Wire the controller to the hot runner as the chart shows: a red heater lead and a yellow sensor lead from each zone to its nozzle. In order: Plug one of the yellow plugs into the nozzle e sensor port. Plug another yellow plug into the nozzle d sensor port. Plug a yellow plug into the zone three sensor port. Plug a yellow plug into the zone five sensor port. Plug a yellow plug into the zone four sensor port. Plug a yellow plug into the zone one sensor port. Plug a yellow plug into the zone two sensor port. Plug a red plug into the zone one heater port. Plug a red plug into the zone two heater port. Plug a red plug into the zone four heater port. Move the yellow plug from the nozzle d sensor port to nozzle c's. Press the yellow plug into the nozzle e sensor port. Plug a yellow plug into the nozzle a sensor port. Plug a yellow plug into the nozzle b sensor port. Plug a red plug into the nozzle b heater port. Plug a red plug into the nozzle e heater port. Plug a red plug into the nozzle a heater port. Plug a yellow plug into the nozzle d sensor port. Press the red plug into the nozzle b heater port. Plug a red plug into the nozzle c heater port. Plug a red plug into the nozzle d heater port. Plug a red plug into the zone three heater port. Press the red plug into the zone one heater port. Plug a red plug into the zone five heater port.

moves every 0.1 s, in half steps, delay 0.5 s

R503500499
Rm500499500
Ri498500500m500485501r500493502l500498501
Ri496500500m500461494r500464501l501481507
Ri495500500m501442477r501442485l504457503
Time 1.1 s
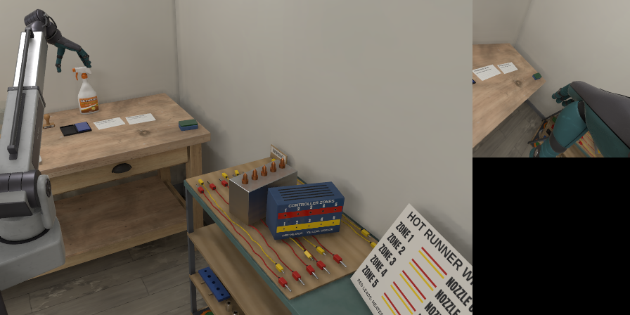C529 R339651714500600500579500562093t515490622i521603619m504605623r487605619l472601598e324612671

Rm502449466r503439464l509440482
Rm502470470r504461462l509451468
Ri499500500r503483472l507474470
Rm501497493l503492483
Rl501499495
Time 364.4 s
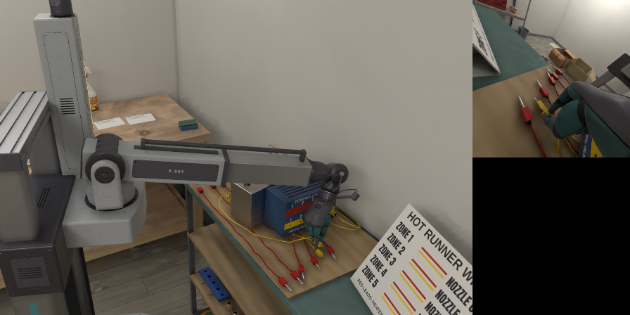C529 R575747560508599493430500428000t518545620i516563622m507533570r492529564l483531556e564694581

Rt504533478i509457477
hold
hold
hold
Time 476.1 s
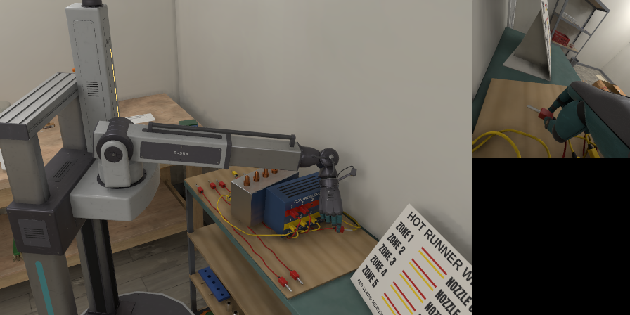C529 R591740570519598501492502400000t515541620i516565622m507533570r492529564l483531556e556688596

R498496503501478496500
hold
hold
hold
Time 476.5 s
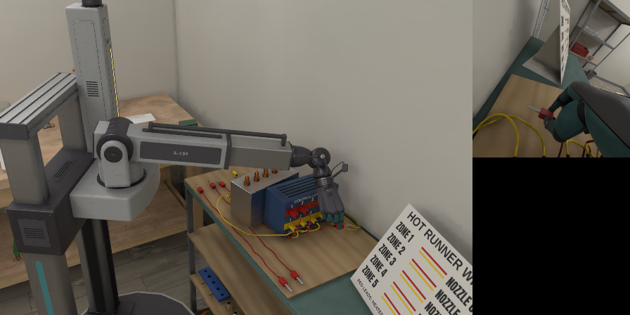C529 R591739573519598506519503402000t515541620i516565622m507533570r492529564l483531556e549687594

hold
R499498502501486498500
R498498503502470497500
R497496505502466497500
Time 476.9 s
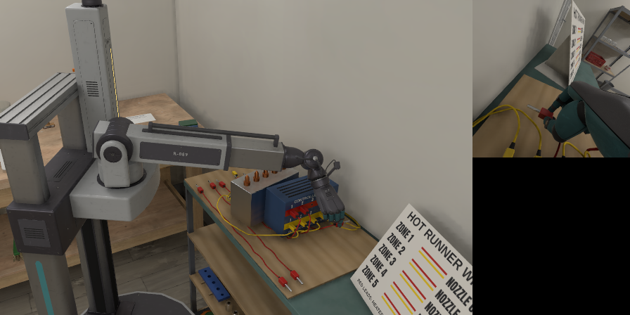C529 R591738574520597510535503406000t516541620i516565622m507533570r492529564l483531556e543686592

R497496505503466495500
R497498505506466494500
R495498504506466494500
R496496502504464493500
R496496502506464494500
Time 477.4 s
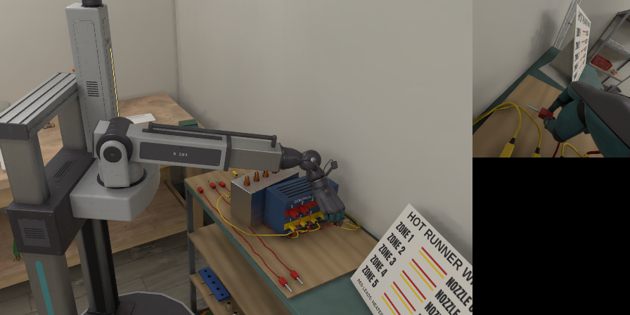C529 R591738575520597513545503411000t516541620i516565622m507533570r492529564l483531556e540686590

R496496502508466496500
R497496501508466496500
R497496501508466496500
R496496499509466494500t505531481
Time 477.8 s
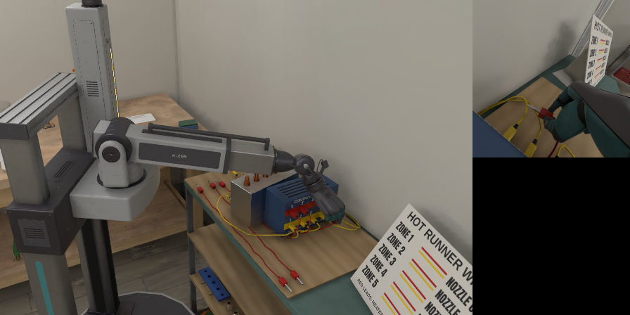C529 R590737577519596521567503426000t516541620i516565622m507533570r492529564l483531556e534686584

R497496501509466494500
R497496501509466497500
R497496501511466498500
R498496499511466498500
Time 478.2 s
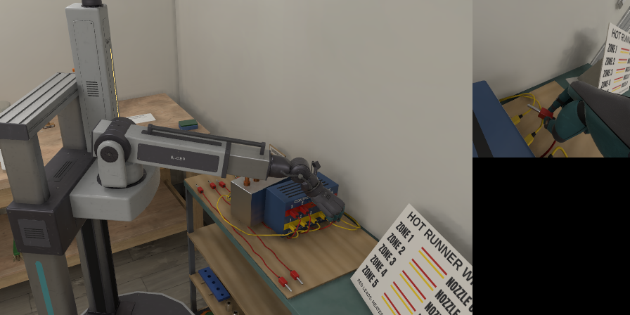C529 R589737578515594530584503446000t516541620i516565622m507533570r492529564l483531556e531686577

R498496499511466498500
R498496499513466499500
R499496497512466501500
R501496498512466501500
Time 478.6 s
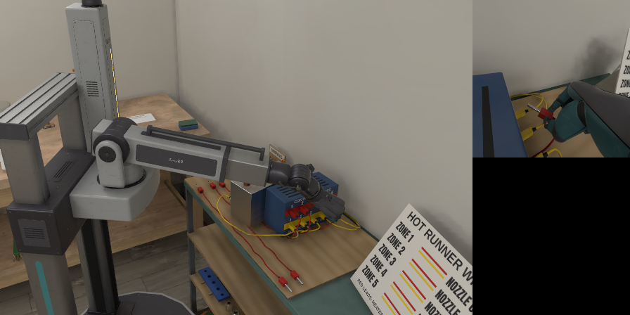C529 R587736579510592539595503469000t516541620i516565622m507533570r492529564l483531556e531687568

R501494498512466501500
R501494498512466503500
R503494499512466503500
R501492498512468503500
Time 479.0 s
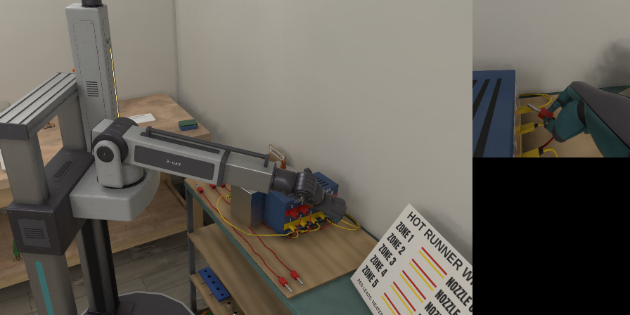C529 R586735579501588547600502494000t516541620i516565622m507533570r492529564l483531556e534688559

R501494498511474502500
R501496498506480502500t505530482i508458478
hold
hold
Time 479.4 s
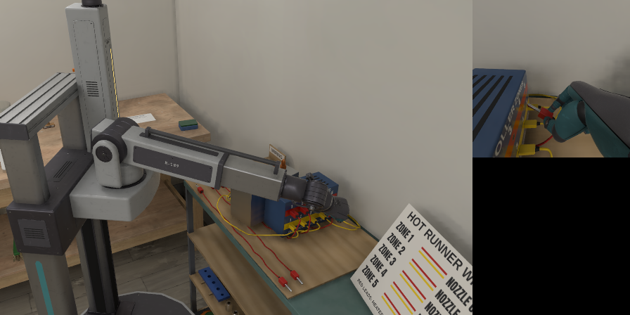C529 R586734579488584552598502520000t516541620i516565622m507533570r492529564l483531556e542689551

R501498498502500501500
Rt505532480i508459479
hold
hold
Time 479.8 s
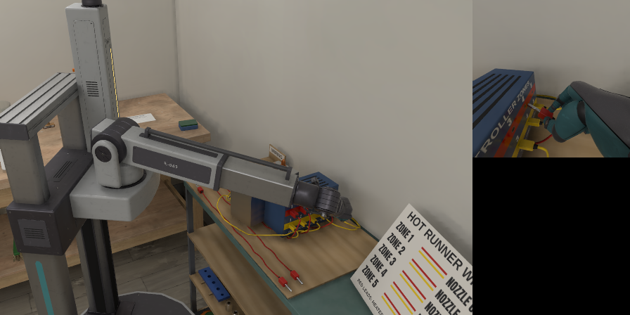C529 R586733579477581554593501537000t516541620i516565622m507533570r492529564l483531556e549691545

hold
hold
R500502500497496498500
R499502502493494496500
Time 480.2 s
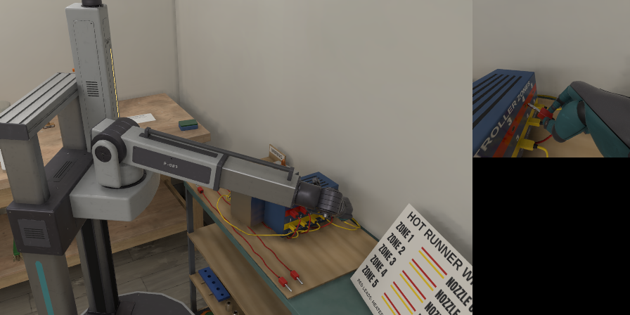C529 R586732579475580554592501540000t516540620i516564622m507533570r492529564l483531556e550691545

R499502502493492493500
R499500502493492493500
R499498502493494496500
R501496503493496496500
R501496506493498496500
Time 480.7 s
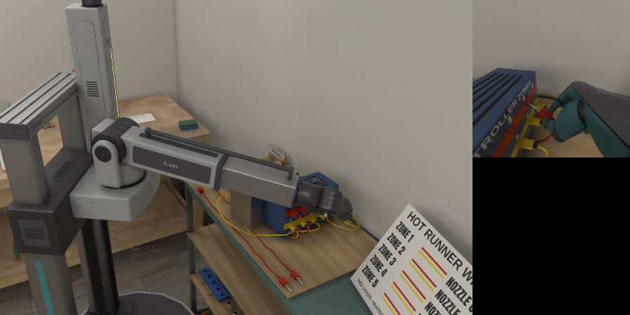C529 R586733579475581553591501541000t516540620i516564622m507533570r492529564l483531556e550690545

R499494504495498497500
R499494504493496496500
R501492503490496493500
R501492503488496492500
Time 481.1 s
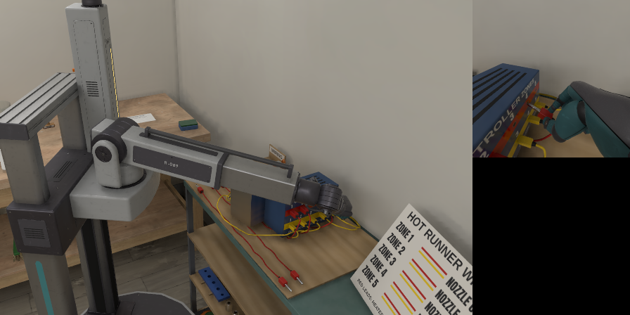C529 R585733580476585547589499546000t516540620i516564622m507533570r492529564l483531556e550689547

R501492503488496492500
Rt504532481
hold
hold
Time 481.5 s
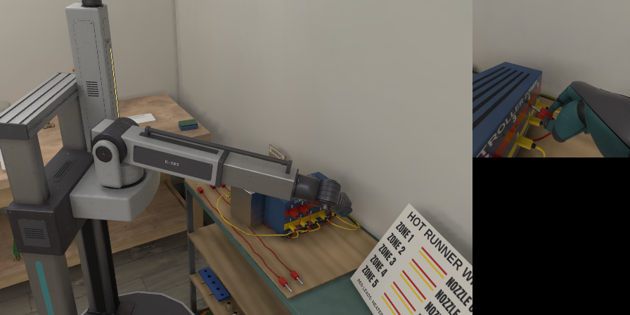C529 R585732581478588542588499548000t516540620i516564622m507533570r492529564l483531556e549687549

hold
hold
hold
R500498500498498499500
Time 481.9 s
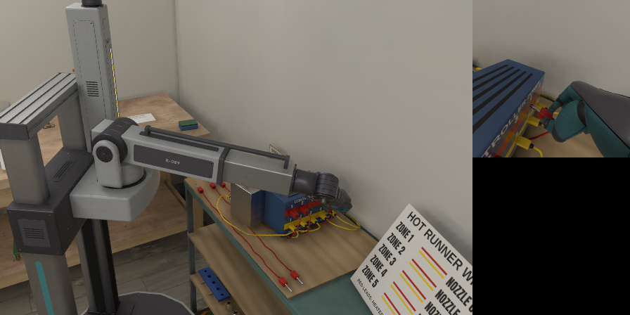C529 R585731581481591536587498550000t516540621i516564622m507533570r492529564l483531556e548684552

R501494503495498497500
R501490503492498494500
R499488504490496493500
R498490506489496495500
R498492506492498494500
R498492506493498496500
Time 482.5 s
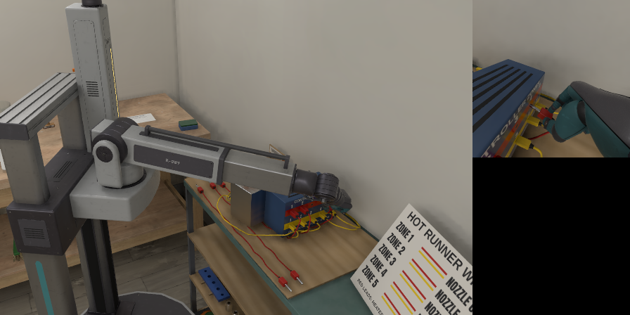C529 R585731581481592536587498550000t516539621i516564622m507533570r492529564l483531556e548684552

R497492508495496497500
R494494508495496497500
R494494508497498498500
R500498500500500500500
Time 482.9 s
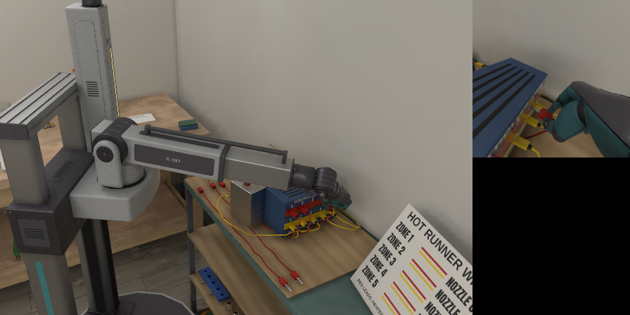C529 R585729582485595528585498552000t516539621i516563622m507533570r492529564l483531556e547681556

R502500497500498500500
hold
hold
hold
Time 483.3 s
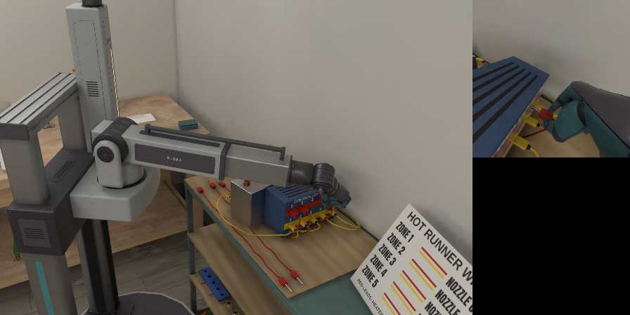C529 R585729583487596523584498554000t515539621i516563622m507533570r492529564l483531556e545680558

hold
hold
hold
R500498500
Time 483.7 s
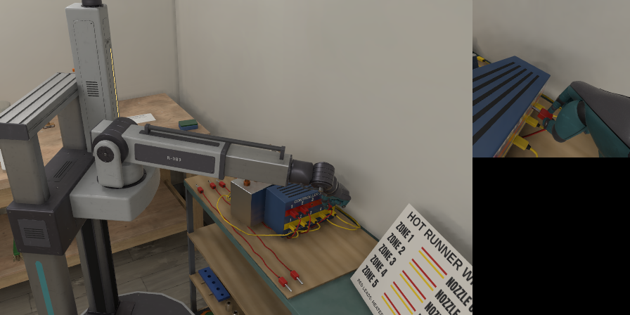C529 R585728583487597522584498555000t516539621i516563622m507533570r492529564l483531556e546680558

R499494502497498498500
R499492504
R498492506497498498500
R496492509497498498500
R493492510
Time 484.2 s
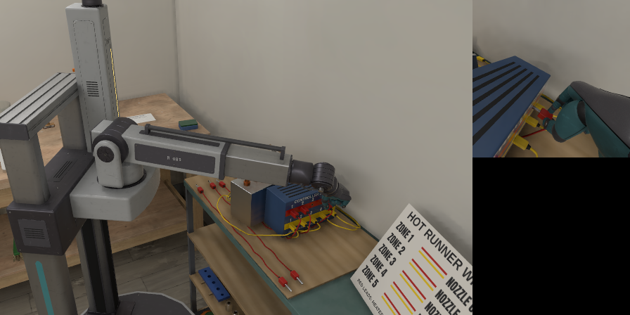C529 R585729583487597522584498555000t516539621i516563622m507533570r492529564l483531556e546680558

R496496507498500499500t504534479
R497498505
R497496505
R497496505
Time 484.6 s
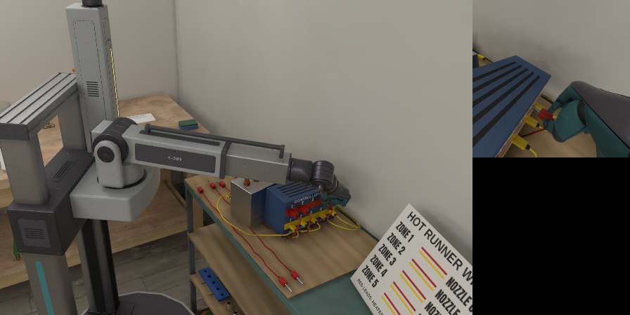C529 R585728583488597520583499555000t515538621i516563622m507533570r492529564l483531556e545679559

hold
hold
hold
R496496507
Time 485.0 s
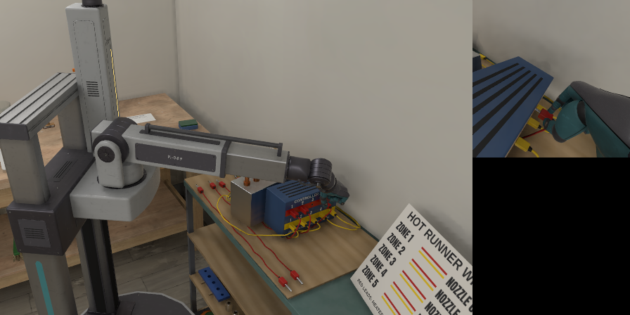C529 R584728585489598518583499555000t515539621i516563622m507533570r492529564l483531556e544678561

R493498507
R492498509
R492498509
R490498508t507533480
R489498509
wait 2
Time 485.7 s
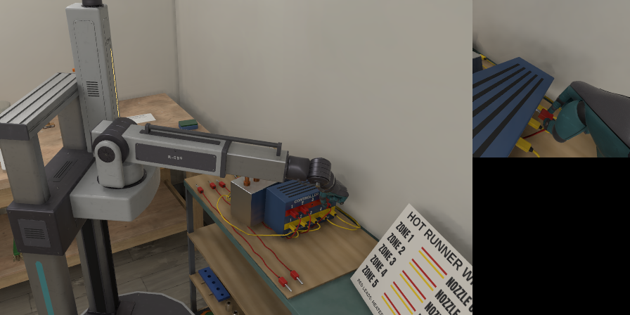C529 R584728585490598518583498555000t514539621i516563622m507533570r492529564l483531556e543678562

hold
hold
hold
R492500504
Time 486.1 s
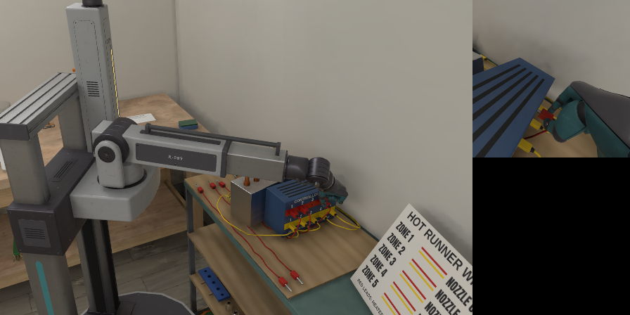C529 R583727586490598519584498555000t514539621i516563622m507533570r492529564l483531556e542678562

R491500506
hold
hold
R488500507
R487500508
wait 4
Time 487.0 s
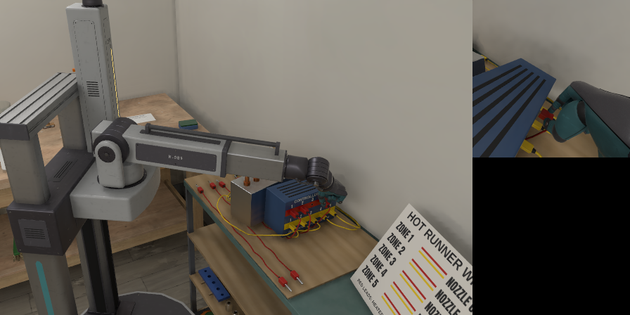C529 R583728586490598519583498555000t514539621i516563622m507533570r492529564l483531556e542678563

R489500505
R488500507
hold
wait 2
R497500501
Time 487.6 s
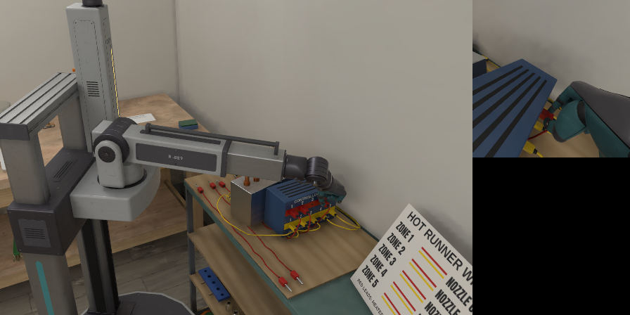C529 R582728587490598519583498555000t514540621i516564622m507533570r492529564l483531556e541678563

R503500499
R506500494
R507498493
R506498494
hold
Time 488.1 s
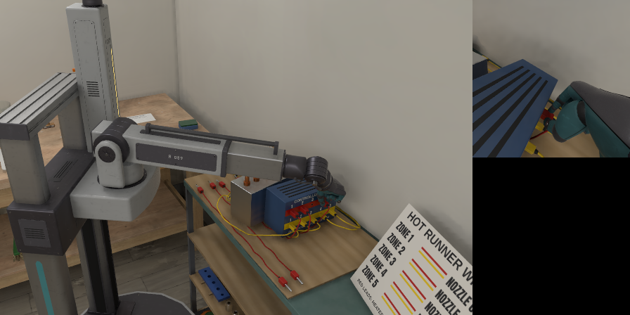C529 R582727587490598519584498555000t514540621i515564622m507533570r492529564l483531556e541678563

hold
hold
hold
R502498497t502519492i503478493
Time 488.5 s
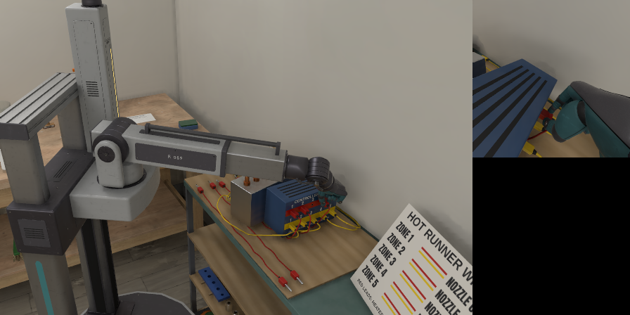C529 R583728587489598519583499556000t516539621i516563622m507533570r492529564l483531556e543678563

R501498498t499500500i499500500r500500501
Rt500499500i500501500r500500499
Rr500500499
Ri501500500r500500499
Rt500500499i500501500
Rt500498499i500504500
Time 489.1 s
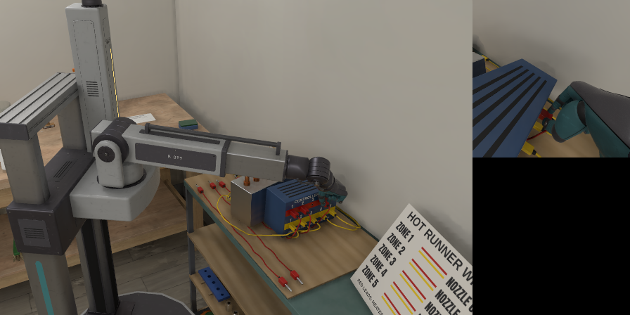C529 R583728587489598519583499556000t516538621i516562622m507533570r492529564l483531556e543678563

Rt500497499i500504500
R501498498i500502500
R503486495503500502500t500497500i500502500m500500503r499500503l500500502
R507474490505500503500t499494501i499502501m500501510r499501506l499500508
R512460482507500507500t499494501m500501507l499500506
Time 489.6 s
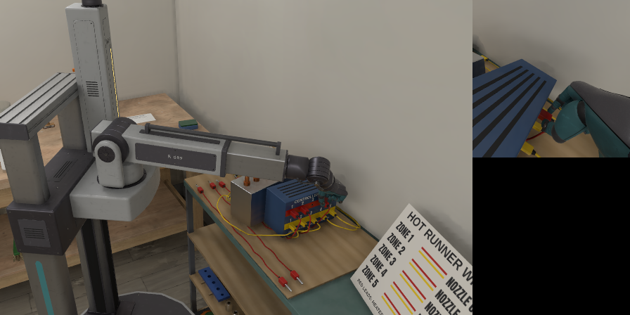C529 R583727587489598519583499556000t516535622i516565622m507533570r493528564l483531556e543678563

R515452474510498510500m500502510r499502509l499501509
R517448471512496511500m500502507l500501505
R517450471512494508500i500499500m499502507r500502506l500501504
R514464476510494507500i500498500m500501503l500501502
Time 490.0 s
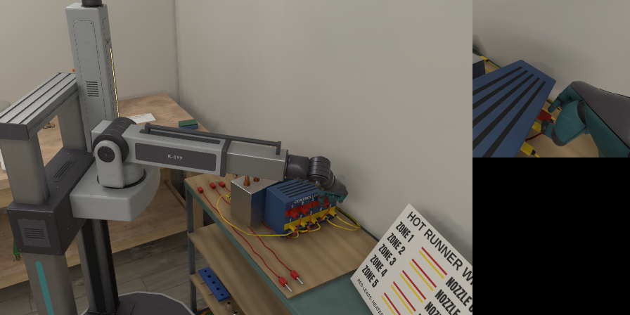C529 R583726586489597520583499556003t516532621i516568622m507533570r493528565l483531557e544677562

R511476481508496506500m500501503l500501504
R505486489m500501502
hold
Rl500500501
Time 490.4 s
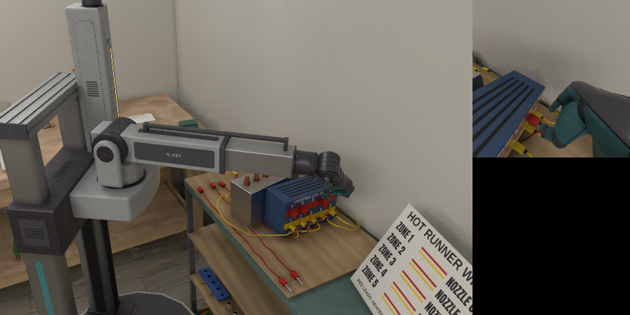C529 R586716582482595526582500557011t515527622i515570623m507534582r491530575l482532566e550670555

hold
hold
R501500498
hold
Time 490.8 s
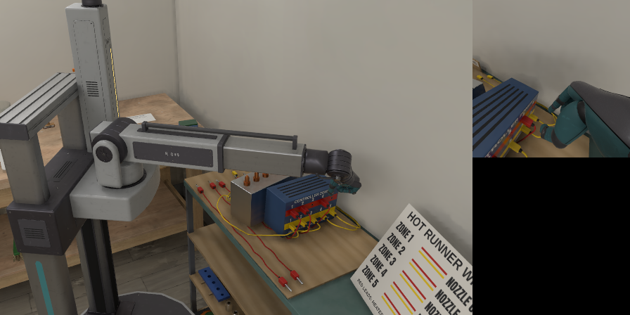C529 R588710578478593531581499559011t515527622i515569623m507536586r492532578l482533570e554666549

R501502498
hold
R501500498
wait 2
B498501498
B492505494
B484511489
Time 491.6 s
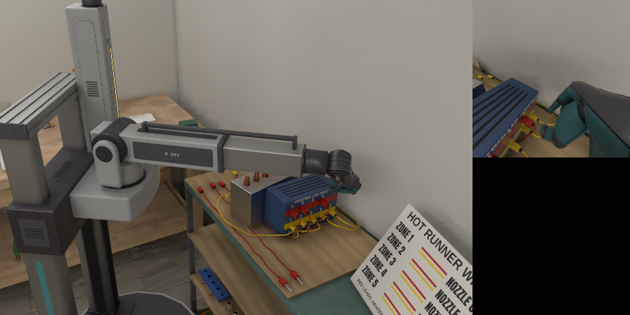C529 R588710578478593531581499559011t515527622i515568623m506536587r492532578l482532570e554666549

B475516483
B467521477
B461525472
B456528469
B452532466
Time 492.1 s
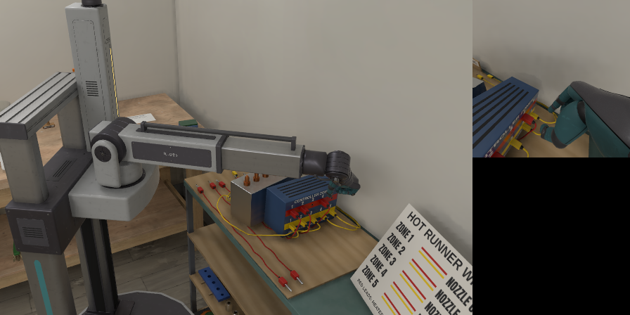C529 R586711577478593531581499558011t515527622i515568623m506536587r492532578l482532570e553666549

B450534464
B449534463
B450533464
B452532465
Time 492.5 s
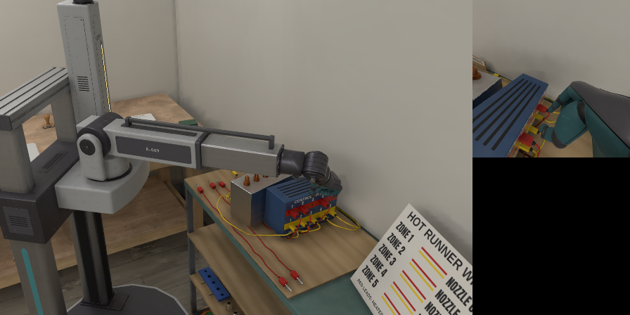C529 R571710575481593533585499552011t515527622i515568623m506536587r492532578l482532570e537666549

B455529468
B460526472
B467522476
B475516482
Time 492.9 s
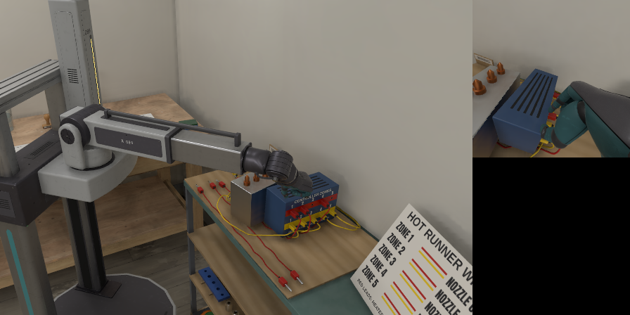C529 R548710573485593534591499542011t515527622i515568623m506536587r492532578l482532570e513666551

B483511488
B491506494
hold
hold
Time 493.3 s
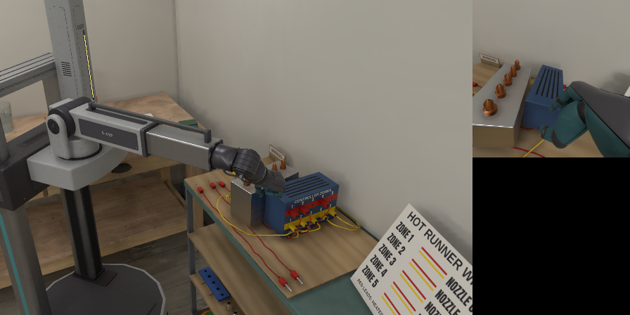C529 R529710574488593535594499534011t515527622i515568623m506536587r492532578l482532570e491666555

hold
hold
R500520500502496501500t500502500i500496499
R501542498502492501500t500505500i501494499
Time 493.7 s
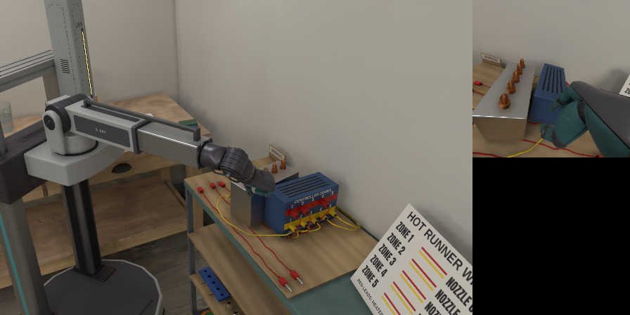C529 R523710575489593536595499531011t515527622i515568623m506536587r492532578l482532570e482666558

R502560497502490501500
R501574498503486502500t500504500i500501500
R500578500503486502500t500503500
R499580504502486501500
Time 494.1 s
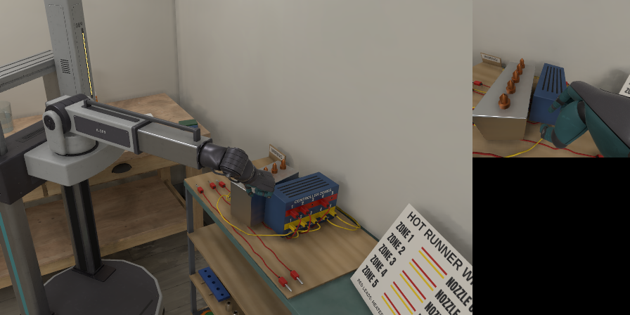C529 R523710574489593536595499531011t515527622i515568623m506536587r492532578l482532570e482666558

R497580512500488500500t500503499
R495576518500490500500t502517494i502486497m500499497r500499497l501499498
R495558518500492500500t500501500i500502500m500500501r499500500l500500501
R495540514i499503501m500500501l500500501
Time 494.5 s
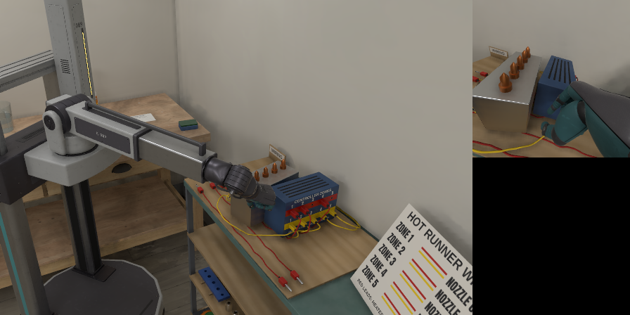C529 R523723574485592537592500538004t515531622i516563622m506536587r492532578l482532570e485677556

R497520508500498500500t499492503r500500501
R500504500
Ri501497500
Rt500504498i501495499
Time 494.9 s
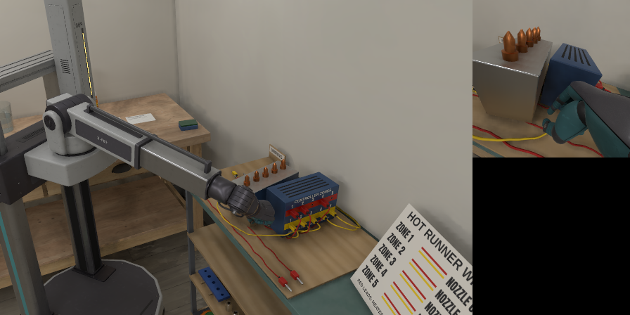C529 R522742578481591536588500547000t516541619i516559621m506536585r492531577l482532569e488692556

Rt502519492i503480495m500499497r500499496l501500498
Rt500499500i499500500m500501500r500500499l501500500
R498500499i499504501
Rt499492503i499506501m500500501r500500501
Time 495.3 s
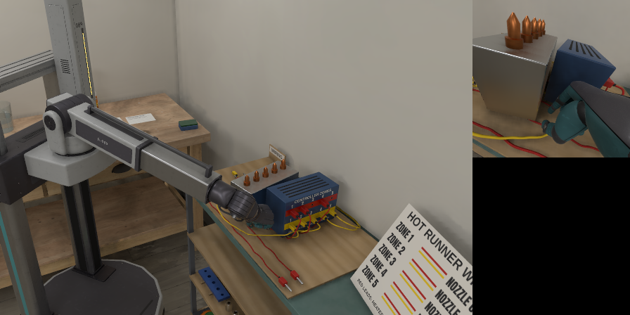C529 R522746579480591536587500549002t515534622i515566623m506536587r491531578l482532570e488697557

R500498500t500496501i500502500
hold
R500500500t500499500
hold
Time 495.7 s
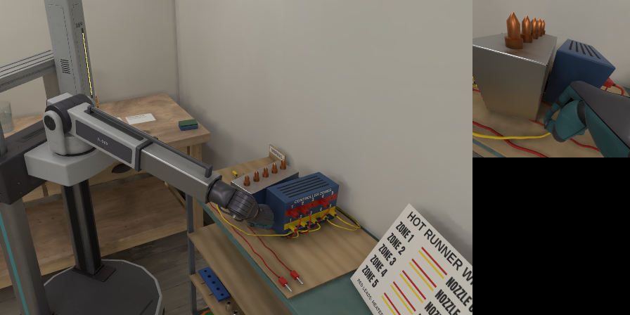C529 R522746579480591536587500549000t516540620i516557621m506536586r492531577l482532569e488697557

hold
hold
hold
hold
hold
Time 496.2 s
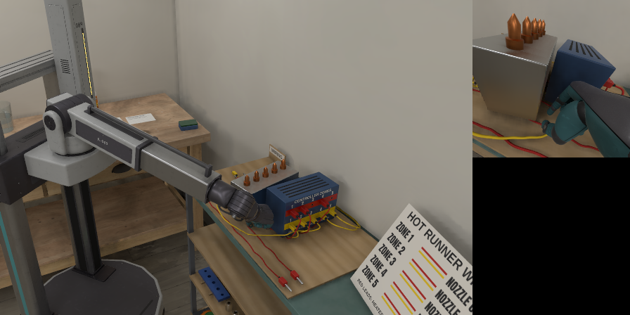C529 R522745579480591536587500549000t515534622i516562622m506536587r492531578l482532570e488697557

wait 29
R498504499
R498508499
R498510499
R498512499
R496512499
R496512499
R498512499
R498510499
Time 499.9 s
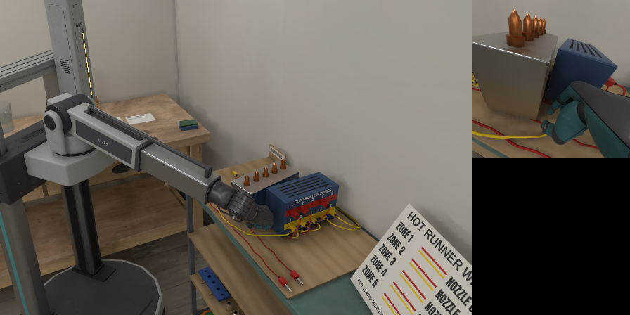C529 R521747579480591536587500549000t515534622i516562622m506536587r492531578l482532570e488698557

R500510500
R500510500
R500510500
R499508497
